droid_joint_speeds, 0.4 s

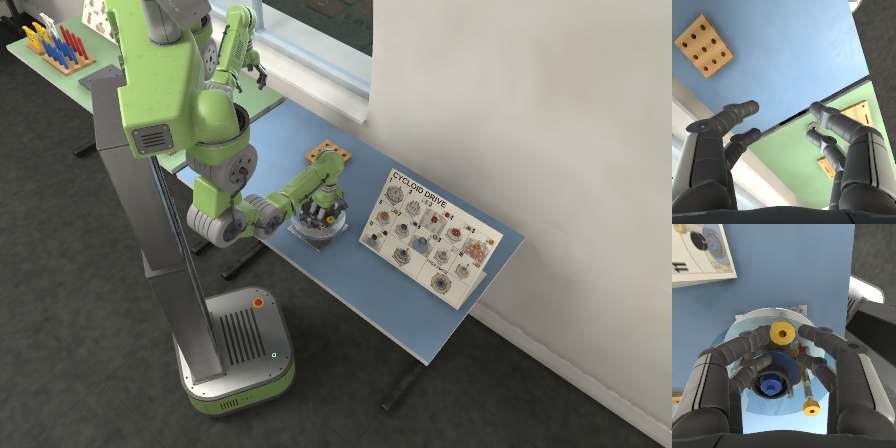R joints -33 -17 54 53 145 109 -25, 405 17 141, 0 0 -100, -92 -39 0, 32, tips 18 -24 147, 18 24 147, -18 23 146, -18 -24 147. L joints 58 -27 87 57 113 156 51, 281 519 349, 1 0 -100, -100 6 -1, 56, tips 19 36 146, 18 -36 146, -18 -36 146, -18 36 146. Torso joints 847. Base. Camera 17 -1002 1462, 24 58 -78, 94 -34 4

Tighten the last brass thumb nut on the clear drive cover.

[0.04, -0.23, 0.27, -0.11, 0.05, -0.09, -2.22, 0.75, 0.000, 0.000, 0.000, 0.000, 0.000, 0.000, 0.000, 0.000, 0.000, 0.000, 0.000, 0.000, 0.00, 0.00, 0.00, 0.00, 0.00, 0.00, 0.00, 0.55, 0.000, 0.000, 0.000, 0.000, 0.000, 0.000, 0.000, 0.000, 0.000, 0.000, 0.000, 0.000, 0.000, 0.000, 0.000, 0.000]
